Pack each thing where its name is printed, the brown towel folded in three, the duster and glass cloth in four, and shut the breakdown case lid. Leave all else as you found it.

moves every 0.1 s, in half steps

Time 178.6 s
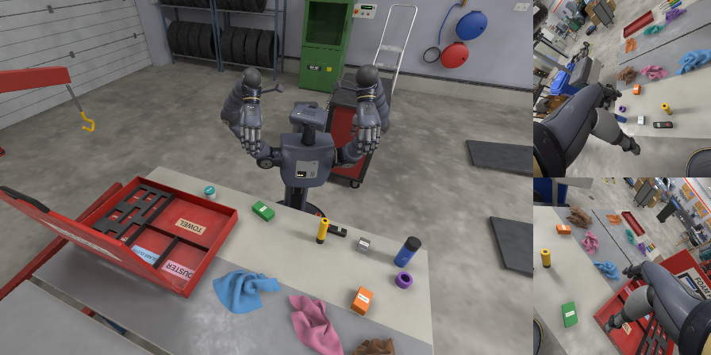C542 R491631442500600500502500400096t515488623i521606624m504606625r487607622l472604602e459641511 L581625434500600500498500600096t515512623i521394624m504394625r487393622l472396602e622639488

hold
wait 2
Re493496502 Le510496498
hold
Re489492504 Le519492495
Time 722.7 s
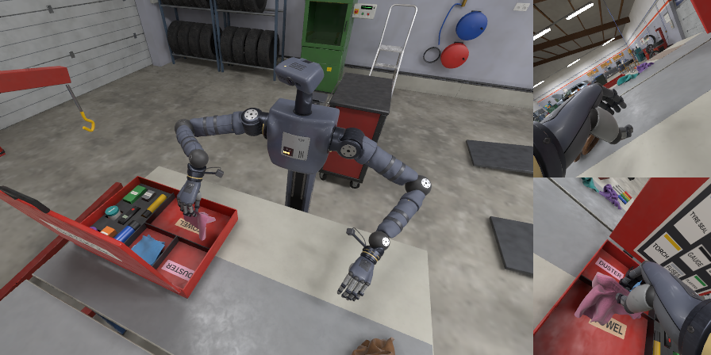C542 R429697413500600500462500408002t514542623i521560625m504558624r487555623l473557610e403658508 L570724346455581462544557569035t515478624i521428625m504428625r487428622l472425610e659680435

R502512504
R505524507
R507532508
R507536511
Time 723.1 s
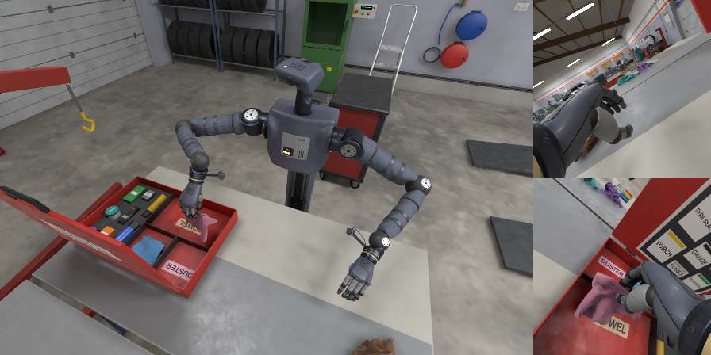C542 R430702414500600500462500408002t514542623i521560625m504558624r487555623l473557610e403659509 L570724346455581462544557569035t515478624i521428625m504428625r487428622l472425610e659680435

R507538511
R507536508
R505534504
R499530494
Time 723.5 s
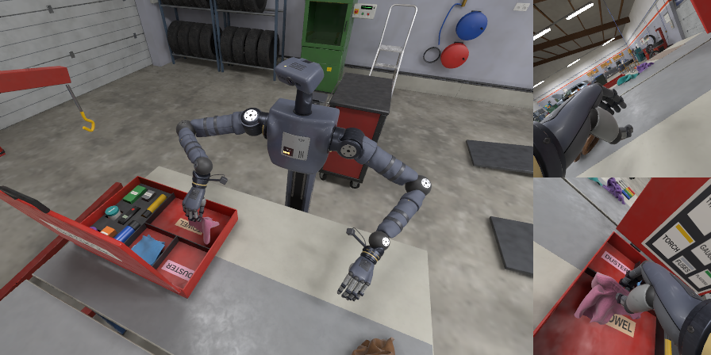C542 R431710415500600500462500408002t514542623i521560625m504558624r487555623l473557610e404661510 L570724346455581462544557569035t515478624i521428625m504428625r487428622l472425610e659680435

R496528486
R494524482
R492524481
R492524481
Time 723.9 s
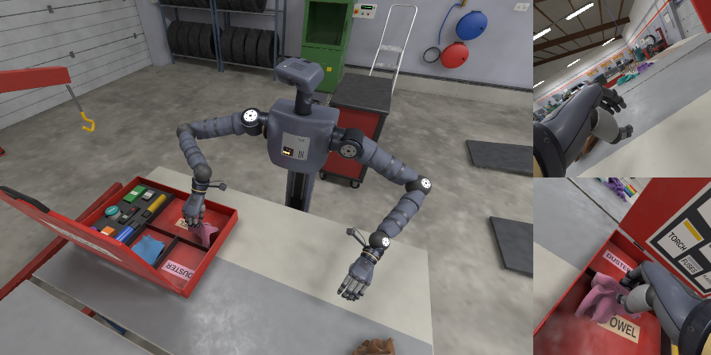C542 R430715412500600501462501408002t514542623i521560625m504558624r487555623l473557610e404664508 L570724346455581462544557569035t515478624i521428625m504428625r487428622l472425610e659680435

R494524482
R491522480
R490518477
R490514477e501502483
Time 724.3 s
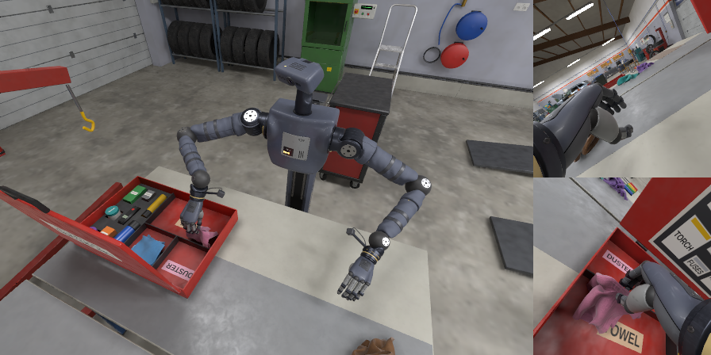C542 R428720407500600501462501408002t514542623i521560625m504558624r487555623l473557610e405667504 L570724346455581462544557569035t515478624i521428625m504428625r487428622l472425610e659680435

R490512474
R489510473
R489510473
R489510473
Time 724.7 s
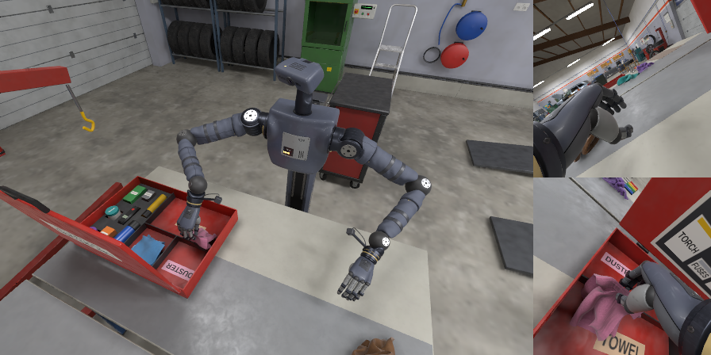C542 R426723402500600501462501408002t514542623i521560625m504558624r487555623l473557610e405668499 L570724346455581462544557569035t515478624i521428625m504428625r487428622l472425610e659680435

R489508473
R489508473
R489508473
R490510471
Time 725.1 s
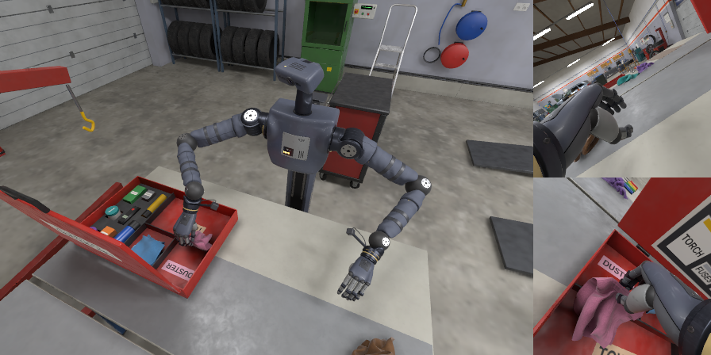C542 R423725396500600501462501408002t514542623i521560625m504558624r487555623l473557610e407670495 L570724346455581462544557569035t515478624i521428625m504428625r487428622l472425610e659680435

R488508470497500500500
R487506472
R489506473
R490506471
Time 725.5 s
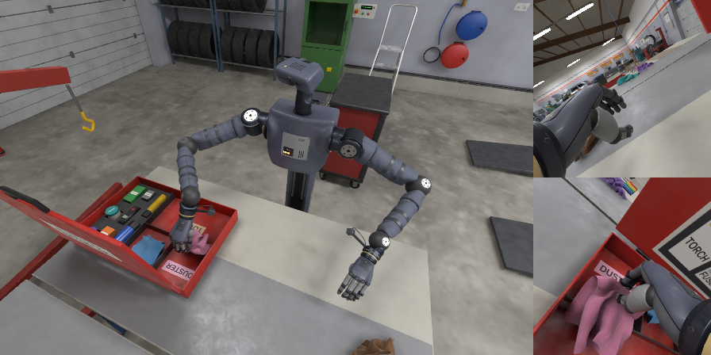C542 R421726389500600500462500408002t514542623i521560625m504558624r487555623l473557610e408671490 L570724346455581462544557569035t515478624i521428625m504428625r487428622l472425610e659680435

R487506472
R489506473
R489506476
R492504481
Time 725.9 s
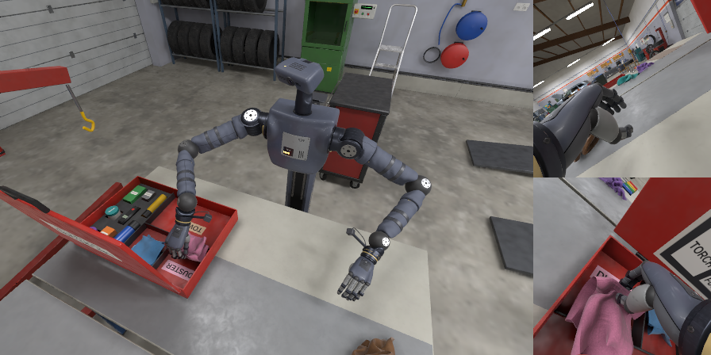C542 R418728383500600500462500408002t514542623i521560625m504558624r487555623l473557610e410673485 L570724346455581462544557569035t515478624i521428625m504428625r487428622l472425610e659680435

R494502488
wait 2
Rm500495498
hold
R500500500
hold
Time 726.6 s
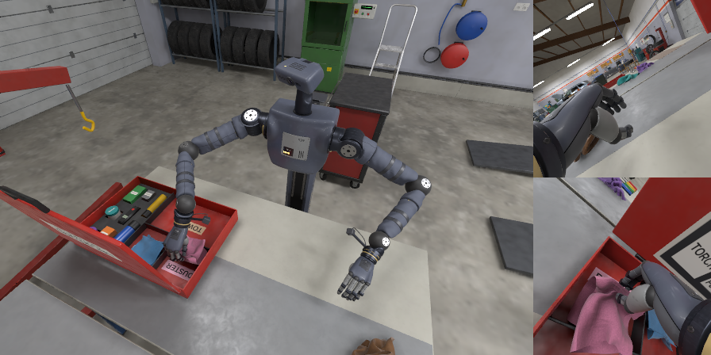C542 R417728382500600500462500408002t514542623i521560625m504558625r487555623l473557610e410673484 L570724346455581462544557569035t515478624i521428625m504428625r487428622l472425610e659680435

hold
R498502496
R496504492
R493504489
R491506485e503492484
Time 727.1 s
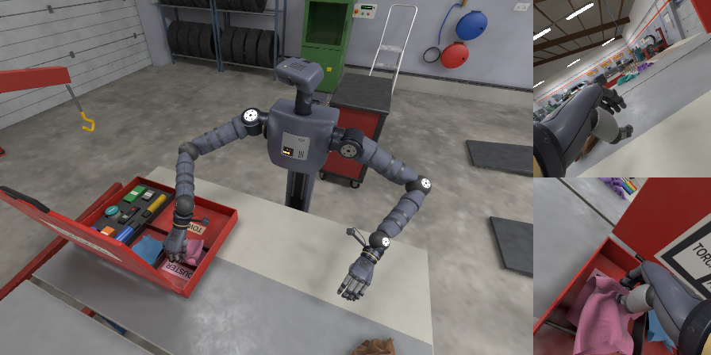C542 R416729380500600500462500408002t514542623i521560625m504558625r487555623l473557610e411673482 L570724346455581462544557569035t515478624i521428625m504428625r487428622l472425610e659680435

R491508482e505496481
R491506482
R490508484503500500500
R490508484
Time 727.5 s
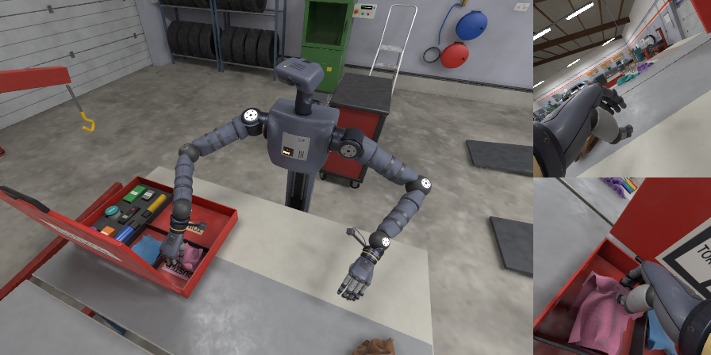C542 R414731376500600501462501408002t514542623i521560625m504558625r487555623l473557610e412673478 L570724346455581462544557569035t515478624i521428625m504428625r487428622l472425610e659680435

R493510484500502500500
R494510485
R496510486
R494512488
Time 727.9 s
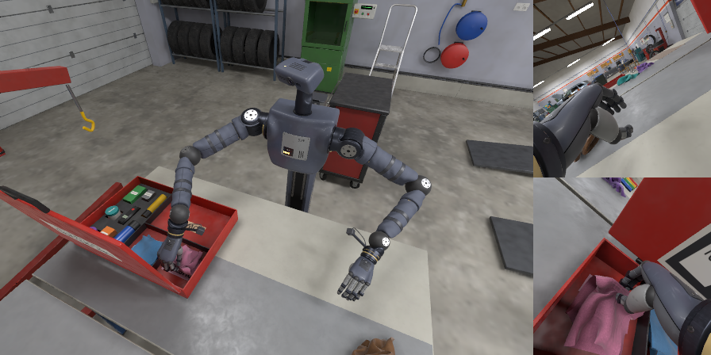C542 R413733373500600501461501408002t514542623i521560625m504558625r487555623l473557610e414674475 L570724346455581462544557569035t515478624i521428625m504428625r487428622l472425610e659680435

R494512488
R494512488
R494510488
R496510489
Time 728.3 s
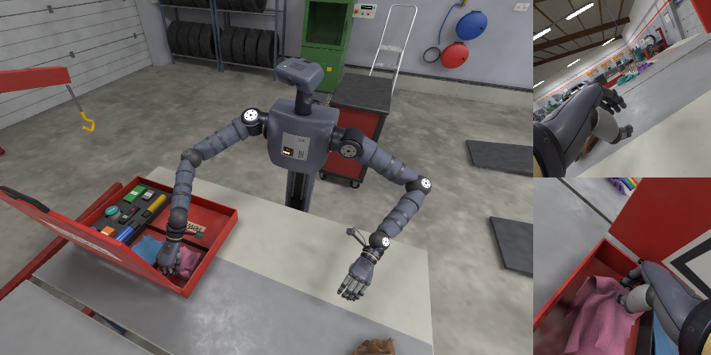C542 R412736370500600501461501408002t514542623i521560625m504558625r487555623l473557610e416675472 L570724346455581462544557569035t515478624i521428625m504428625r487428622l472425610e659680435

R495510491
R496510492
R498508493
R498506496
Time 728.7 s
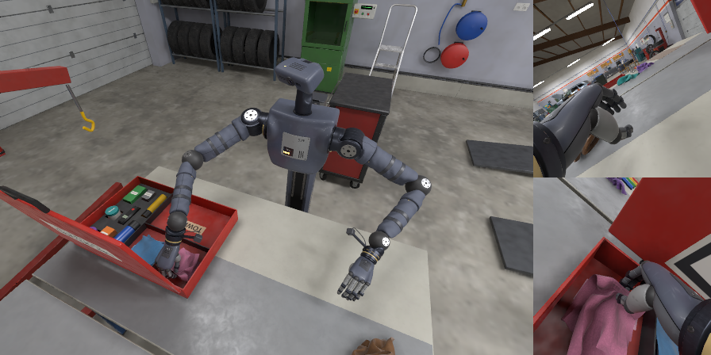C542 R411738368500600501461501408002t514542623i521560625m504558625r487555623l473557610e418676470 L570724346455581462544557569035t515478624i521428625m504428625r487428622l472425610e659680435

R498504499
hold
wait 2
R500502500497500500500t503514494i500490496
R499502502496498502500t503513495i500490497m501496499
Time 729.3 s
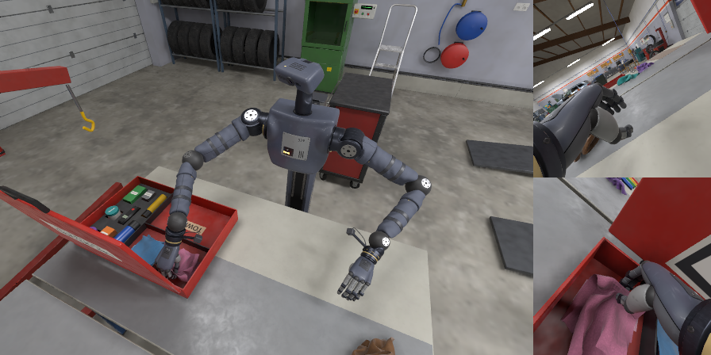C542 R411738368500600500461500408002t514542622i521560625m504558625r487555623l473557610e418676470 L570724346455581462544557569035t515478624i521428625m504428625r487428622l472425610e659680435

R499500504492500504500t502508497i500493497m500498499r500501499l500501500
R502498504489500504500t501497500i500498499m500501500r500505499l499505500
R500496503486500504500t500488502i500504500m500506500r501508499l501506499
R500492500484500507500i500503501m500504501l500506500
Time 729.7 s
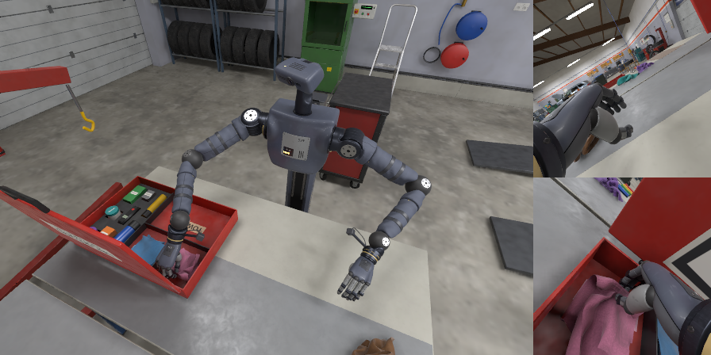C542 R411738368497600494462493408004t515540623i521559625m504559625r487559622l472559610e416678474 L570724346455581462544557569035t515478624i521428625m504428625r487428622l472425610e659680435

R500486497480500509500t500488502i500506501m500506501r500506500l500508500
R499484494478500508500t500494500m500503500
R497482495478500508500i500503500m500503500r500503500
R497482495478500508500
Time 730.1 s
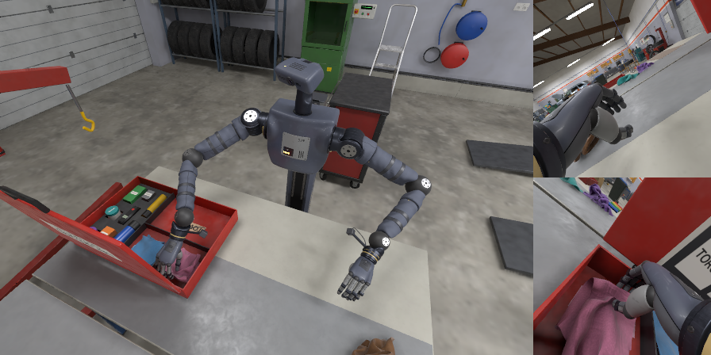C542 R410734367490597477463475411023t515527624i521566626m504566625r487566621l472568609e415680479 L570724346455581462544557569035t515478624i521428625m504428625r487428622l472425610e659680434

R497480495481500508500r500501500
R499480494484500507500r500501500l500501500
R500478500485500506500
R502476507489500504500t500498501i500502500m500502500r500501500l500502500
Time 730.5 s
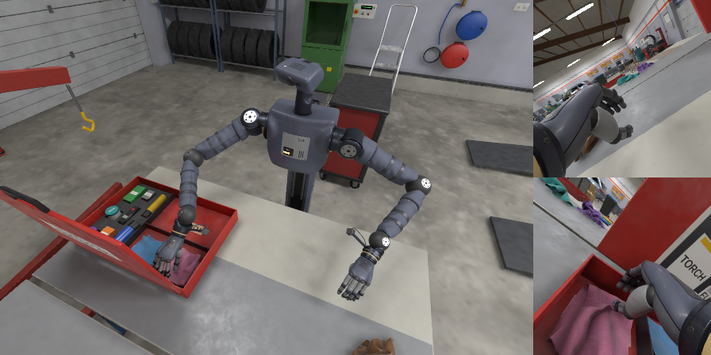C542 R410729366485592464464461415024t515527624i521566626m504566626r488567621l472569609e415683483 L570724346455581462544557569035t515478624i521428625m504428625r487428622l472425610e659680435

R503474515495500503500r500501500e488488518
R502470520t500498500i500502500m500502500r500502500l500502500
R505468522497500500500
R505470522i500501500m500501500
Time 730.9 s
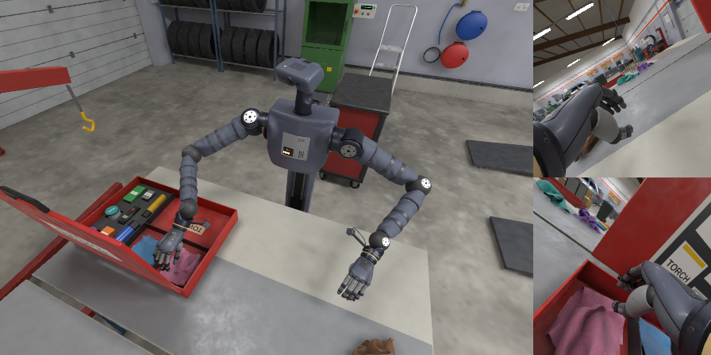C542 R410723369484591461465458416028t515525624i521568626m504569626r488569621l472571609e412680488 L570724346455581462544557569035t515478624i521428625m504428625r487428622l472425610e659680434

R503476518t500499500l500501500
R503482513
R502492507
hold
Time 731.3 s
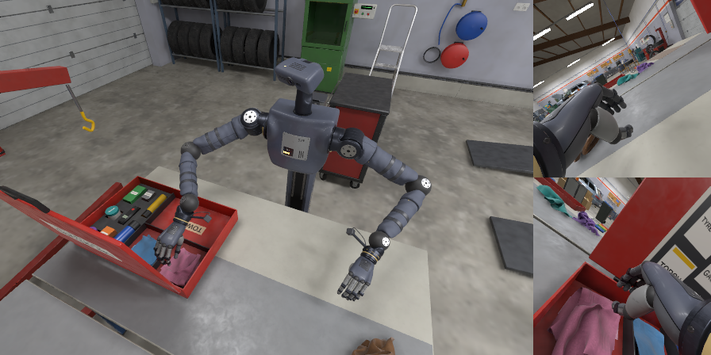C542 R411719372484591461465458416030t515524624i521569626m504569626r488569621l472572609e410678490 L570724346455581462544557569035t515478624i521428625m504428625r487428622l472425610e659680434

R500500500
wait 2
R502494504498500499500 L504500498502496501500
R507486511498500496500r500501500 L510500498503492503500i500499500
R512474523498500490500 L518500494506488502500i500501500
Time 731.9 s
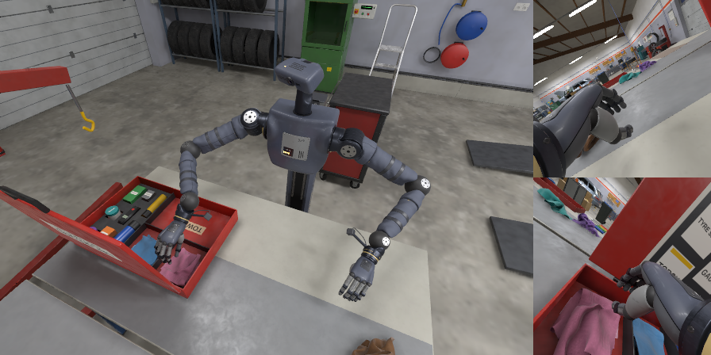C542 R412717374486591460464458417030t515524624i521569626m504569626r488570622l472572609e410678492 L572724346456581462541556572035t515478624i521427625m504428625r487428622l472425610e659681435

R519462534496500486500t500499500i500501500m500501500l500501500 L526498490507482503500i500499500r500501500l500501500
R526454541494500482500 L534498486509474505500t500496500i500501500m500501500
R532450544495500478500r500501500 L540500486511470506500t500499500i500501500
R537454537494498475500 L541500484511470506500t500496500
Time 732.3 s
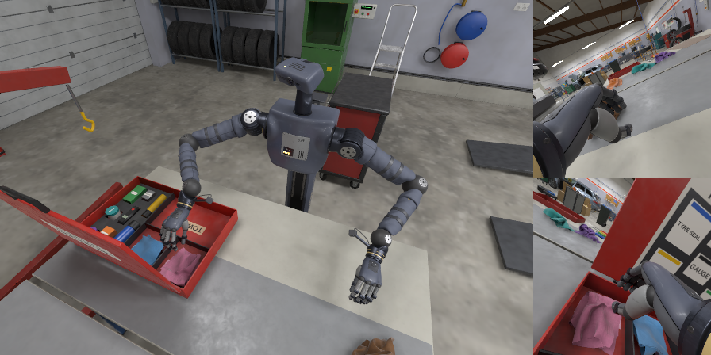C542 R419707382499590456458460419031t514524624i521570626m504570626r488571622l472573609e407674500 L580724343460582460524552582032t515476624i521428625m504429625r487428622l472426610e659683439

R541464528493498474500t501499500i500501500m500501500l500501500 L542500483511470506500t500501500i500502500m500501500r500501500l500501500
R546478519493500471500 L542500483512468504500t500496500i500501500m500501500
R550486512493500471500 L541500481512468504500t500501500i500501500m500501500
R551490507491500470500e501502508 L539500483511470506500t500497500
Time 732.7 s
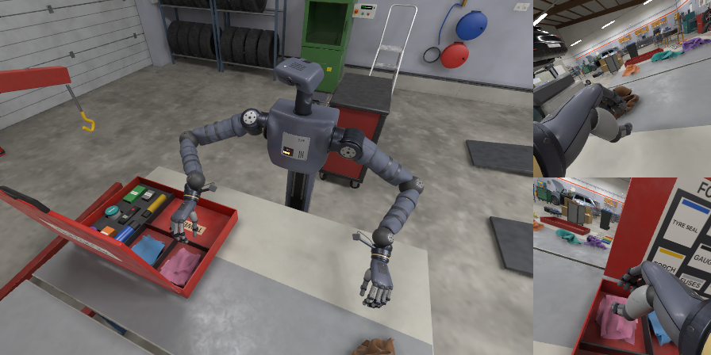C542 R428702386515586452451464420033t515523624i521571626m504571626r488571622l472573609e406673505 L588724339465584459504545589029t515474624i521430625m504430625r487429622l472427610e658688442

R552492506491500470500t500499500r500501500 L541500481511470506500t500502500i500501500m500501500r500501500l501501500
R552492506491500470500 L541500481512470504500t500497500
R553494507491500470500i500501500m500501500l500501500 L536502480512472504500t500502500e492510491
R553494507491500470500 L532506480511474506500t500497500m500501500e489512488
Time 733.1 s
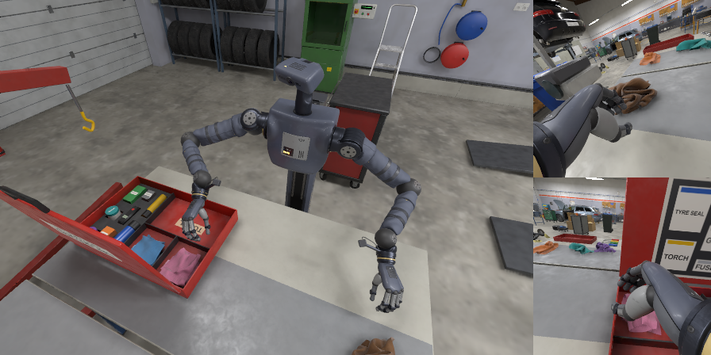C542 R442700387536575445443472423034t515522624i521571626m504571626r488572622l472574609e407675507 L598724335471587459480536591028t515474624i521431625m504431625r487430621l473428610e656690442

R552494506491500470500 L529510477509476505500t500502500e486516486
R553494504491500470500 L527514476507478503500e481518485
R556494504491500470500 L524514476507478503500t500501500i500499500r500501500l500501500e480518484
R558498501491500470500 L524514476507480503500t500501500i500501500
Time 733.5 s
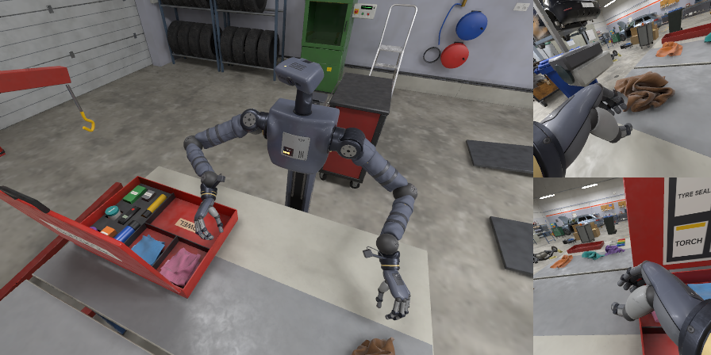C542 R455698388552561440437480425035t515522624i521572626m504572626r488572622l472574609e409681507 L604727329475588460463530588029t515475624i521430625m504431625r487431621l473428610e653694438

R561502498491500470500 L523514475507480503500
R566506492491500470500 L524514473507480503500t500496500m500501500
R570508487491500470500 L524514473507480503500t500499500
R571510485491500470500e542564480 L524514476507480503500t500496499i500501500m500501500
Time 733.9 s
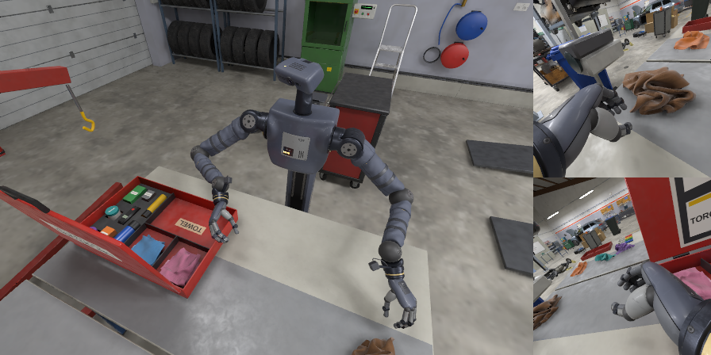C542 R468699386563546437434489426035t515522624i521572626m504572626r488572622l472574609e416693504 L608730324478590462451524584026t515473624i521431625m504432625r487431621l473429610e648697434

R570510487493500471500 L524514476507480503500t500502500
R561510488493500474500 L522512476506482502500
R549508491494500479500 L518510481506484502500
R533506494496500486500 L512506489504488501500
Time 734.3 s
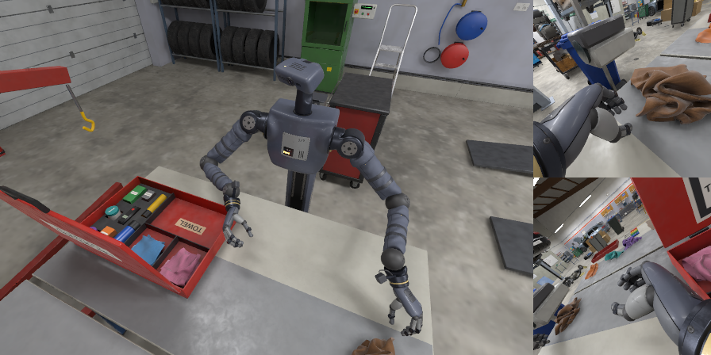C542 R481700383570530435433498426035t515522624i521572626m504572626r488572622l472574609e426706501 L613733320481591464440518578027t515474624i521432625m504432625r487431621l473429610e643700430

R521502496496500492500 L505504494502494501500
R508500499498500496500 L503502497
R503500500
hold
hold
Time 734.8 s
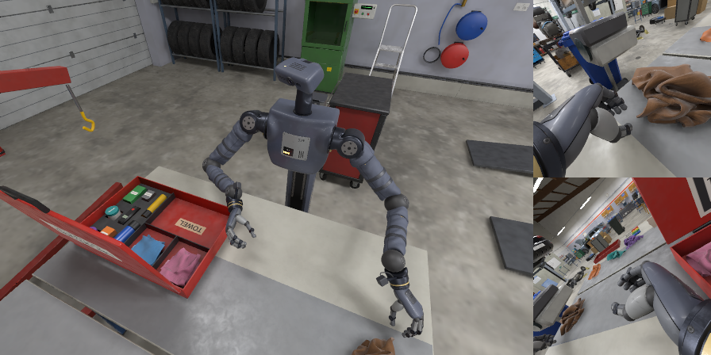C542 R484700383571526435433500426035t515522624i521572626m504572626r488572622l472574609e429709500 L614734319481591464438517576027t515475624i521432625m504432625r487431621l473429610e642700429

L499502494501504498500i500498500r500501500l500501500
L498506490504510498500t500496500i500501500m500501500
L496510486506516499500t500499500i500500501m500500501
L494512485503518500500t500496499i500502500m500501500
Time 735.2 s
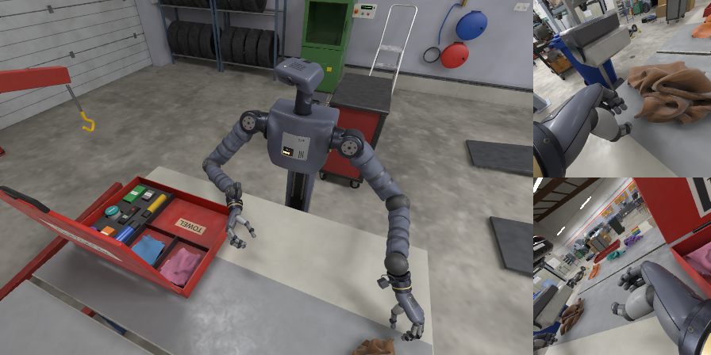C542 R484700383571526435433500426035t515522624i521572626m504572626r488572622l472574609e429709500 L613735316479592468445516582025t515473624i521432625m504433626r487432621l473430610e642699427

L494512485503518500500t500501500i500501500m500499500
L494510485503516500500
L493508487503512500500
L490506490
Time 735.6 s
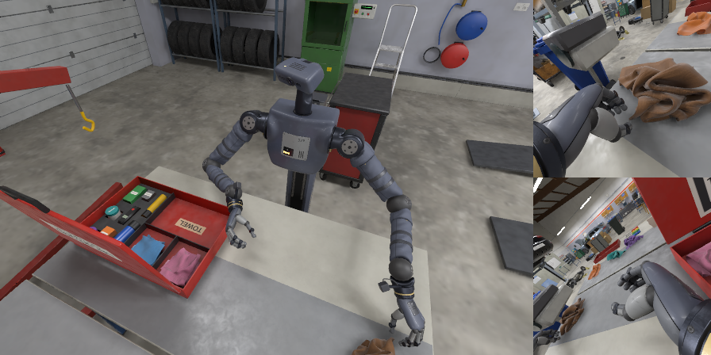C542 R484700383571526435433500426035t515522624i521572626m504572626r488572622l472574609e429709500 L612737313476593472454514587025t515473624i521433625m504432625r487432621l473430610e641697424

L489504494500502500500m500501500
L488504496
L487504494
L487504494
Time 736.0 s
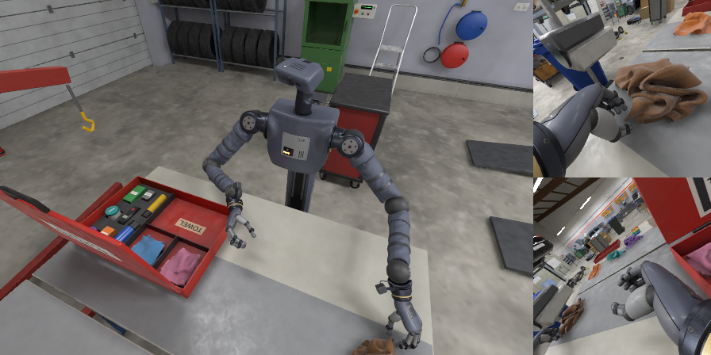C542 R484700383571526435433500426035t515522624i521572626m504572626r488572622l472574609e429709500 L609739312476593472454514588025t515473624i521433625m504433625r487432621l473430610e639698423

L489502494
L492502494
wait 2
L499500502
hold
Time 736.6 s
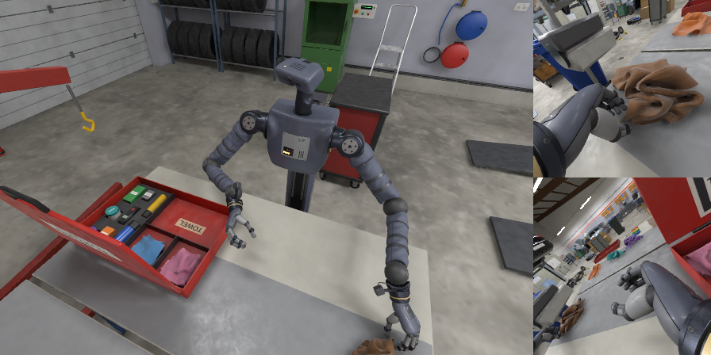C542 R484700383571526435433500426035t515522624i521572626m504572626r488572622l472574609e429709500 L608739311476593472454514588025t515473624i521433625m504433625r487432621l473430610e637699422

hold
L498500499
L497500500500502500500
L496500499
L496500499
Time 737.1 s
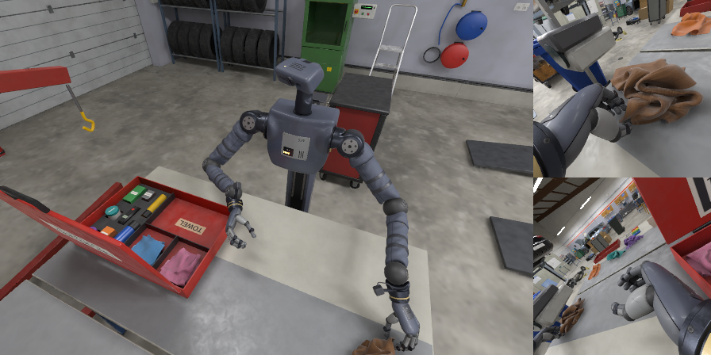C542 R484700383571526435433500426035t515522624i521572626m504572626r488572622l472574609e429709500 L607739311476593473455514588025t515473624i521433625m504433625r487432621l473430610e637699422

hold
hold
hold
Lt500496500i500504500m500505500r500505500l500505500
hold
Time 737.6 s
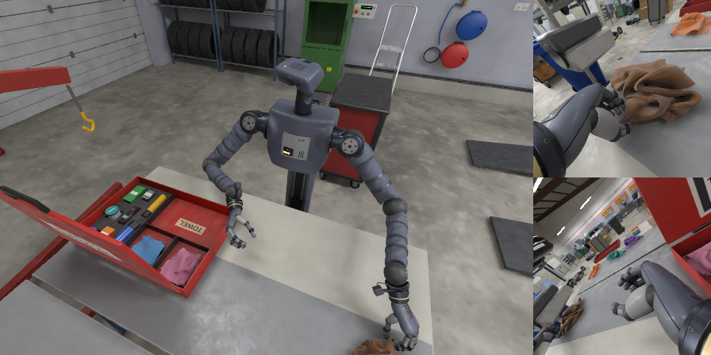C542 R484700383571526435433500426035t515522624i521572626m504572626r488572622l472574609e429709500 L607739311476593473455514588023t515472624i521434625m504434625r487433621l473431610e637699422

Li500504500m500505500r500505500l500506500
Lt500497500i500504500m500505500r500505500l500506500
Lt500497500i500504500m500505500r500505500l500506500
Li500505500m500506500r500505500l500506500
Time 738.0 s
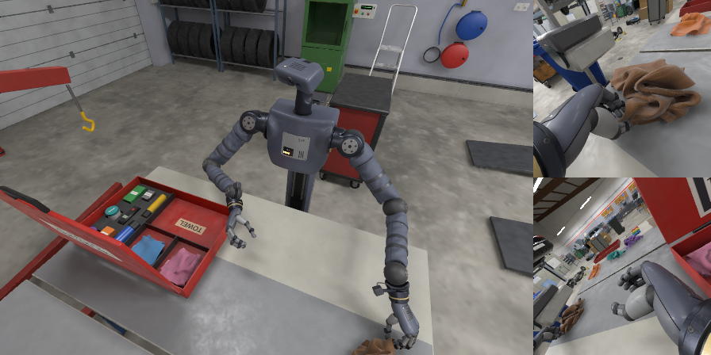C542 R484700383571526435433500426035t515522624i521572626m504572626r488572622l472574609e429709500 L607739311476593473455514588011t515467624i521440625m504442626r487441622l472440610e637699422

Lt500497500i500505500m500506500r500505500l500506499
Lt500497500i500505500m500506500r500505500l500506499
Lt500496500i500505500m500506499r500505500l500506500
Lt500496500i500505500m500506499r500505500
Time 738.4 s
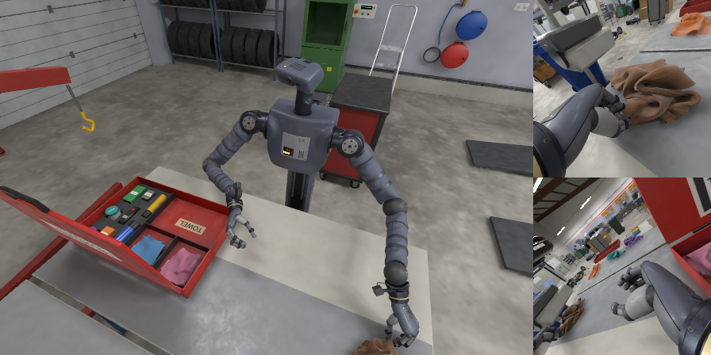C542 R484700383571526435433500426035t515522624i521572626m504572626r488572622l472574609e429709500 L607739311476593473455514588002t515464624i521445626m504448625r487446622l472446609e637699422

Lt500496501i500505500m500505500r500505500l500505500
Lt500495500i500506499r500505500
Lt500493499i500507498
Li499504499
Lt501486495i499508497m501506497
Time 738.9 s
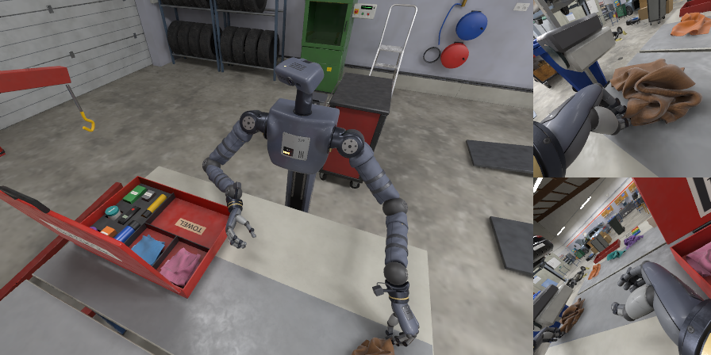C542 R484700383571526435433500426035t515522624i521572626m504572626r488572622l472574609e429709500 L607739311476593473455514588000t515464626i522448626m504450627r487453622l472451609e637699422

Lt502477492i498512495m501508496
Lt502472489i498515494m501509495
hold
hold
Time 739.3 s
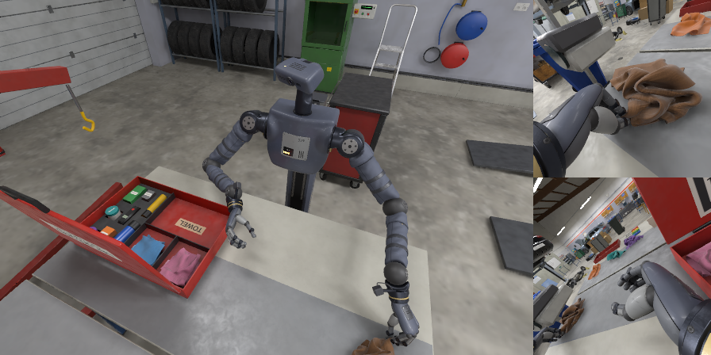C542 R484700383571526435433500426035t515522624i521572626m504572626r488572622l472574609e429709500 L607739311476593473455514588000t514462625i518450625m504452626r487453622l472451609e637699422

hold
hold
L503496503
L506492505
L507488508
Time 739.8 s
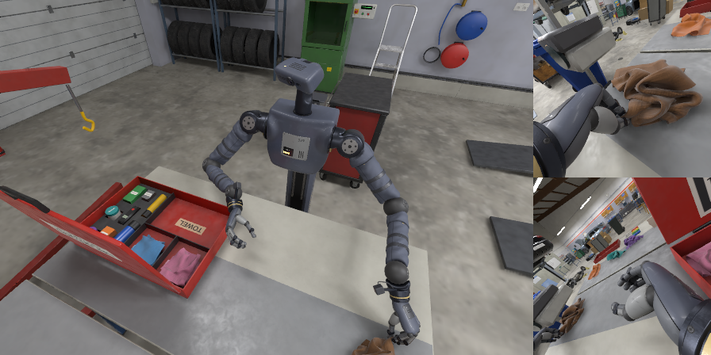C542 R484700383571526435433500426035t515522624i521572626m504572626r488572622l472574609e429709500 L607738312476593473455514588000t514462625i517450625m504452626r487453622l472451609e638699422

L507486511
L510484510
L512482510e521484506
L510484510
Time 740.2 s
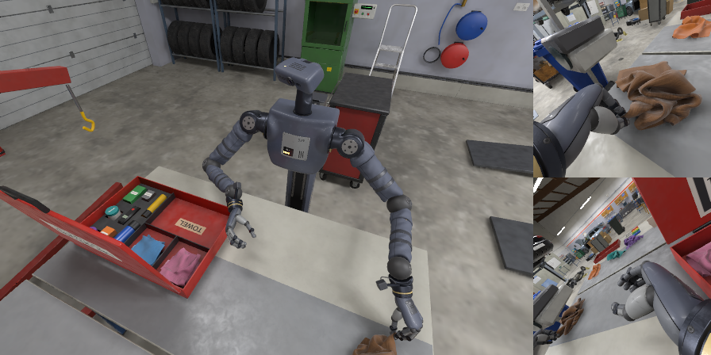C542 R484700383571526435433500426035t515522624i521572626m504572626r488572622l472574609e429709500 L609735314476593472455514588000t514462625i517450625m504452626r487453622l472451609e641697424

L508484512502500501500
L505480509
L504476508
L501472508
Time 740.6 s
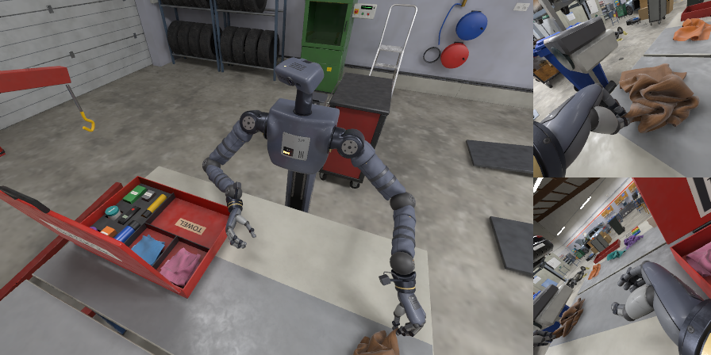C542 R484700383571526435433500426035t515522624i521572626m504572626r488572622l472574609e429709500 L610730316475593473455514588000t514462625i517450625m504452626r487453622l472451609e644694425

L498470509
L498470509
L499472507
L498472506
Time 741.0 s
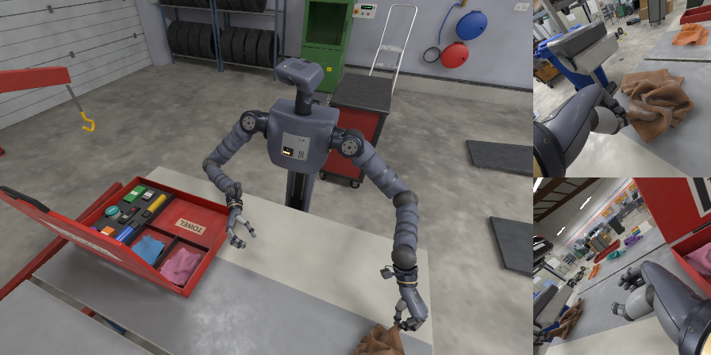C542 R484700383571526435433500426035t515522624i521572626m504572626r488572622l472574609e429709500 L610724318475593473455514588000t514462625i517450625m504452626r487453622l472451609e647692425

L499472507
L499476507
L498482506
L497490503
